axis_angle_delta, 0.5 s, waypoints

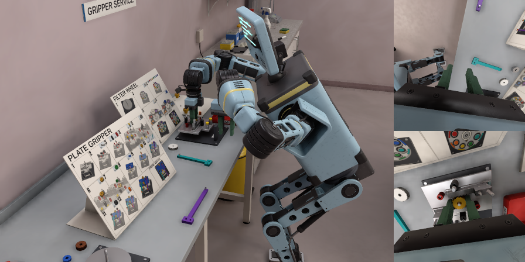R 511 -52 69, 0 0 -100, -24 -97 0, 28. L 350 270 172, -1 1 -100, 97 -24 -1, 32. Base. Camera 321 1596 828, 10 -89 -44, -99 -10 -1

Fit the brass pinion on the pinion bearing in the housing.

right position: 0.0 0.0 -0.2; gripper: 0.0
left position: 0.0 0.0 0.0
